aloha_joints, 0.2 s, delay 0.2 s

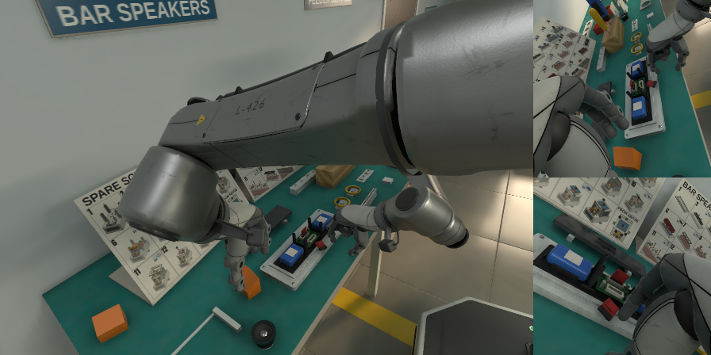R joints 59 -10 -90 85 12 -113 119, 491 215 52, 23 -7 -97, 92 -30 24, 22, tips 14 24 134, 17 78 135, 7 47 81, -11 43 71. L joints 84 89 -96 88 144 -63 -81, 566 486 218, 0 0 -100, -21 98 0, 66, tips 12 -10 134, 26 -92 135, 7 -92 135, -11 -44 71. Torso joints 704. Base. Camera 347 744 565, 48 -73 -49, -86 -49 -11
[1.461, 1.560, -1.670, 1.542, 2.508, -1.096, -1.405, 0.64, 0.012, -0.010, 0.134, 0.026, -0.092, 0.135, 0.007, -0.092, 0.135, -0.011, -0.044, 0.071, 1.029, -0.167, -1.568, 1.475, 0.209, -1.973, 2.079, 0.21, 0.014, 0.024, 0.134, 0.017, 0.078, 0.135, 0.007, 0.047, 0.081, -0.011, 0.043, 0.071, 0.704, 0.000, 0.000, 0.000]

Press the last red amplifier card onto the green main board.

[1.459, 1.559, -1.670, 1.542, 2.509, -1.093, -1.407, 0.64, 0.012, -0.010, 0.134, 0.026, -0.092, 0.135, 0.007, -0.092, 0.135, -0.011, -0.044, 0.071, 1.081, -0.201, -1.611, 1.432, 0.318, -2.014, 2.211, 0.22, 0.014, 0.024, 0.134, 0.016, 0.078, 0.135, 0.007, 0.047, 0.081, -0.011, 0.044, 0.072, 0.705, 0.000, 0.000, 0.000]
